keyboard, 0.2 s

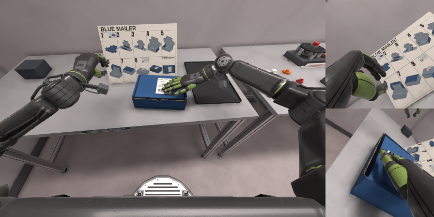R 103 433 414, -19 98 -1, -98 -19 6, 29, tips 56 104 74, 26 144 97, 5 153 103, -17 145 97, -40 122 85. L -247 292 441, 4 70 72, -4 72 -70, 12, tips 15 -33 124, 24 -60 125, 6 -60 125, -10 -40 66, -21 -39 59. Base. Head 0 52. Camera 1310, 0 79 61, 100 0 0

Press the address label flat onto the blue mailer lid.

R> f6 s2
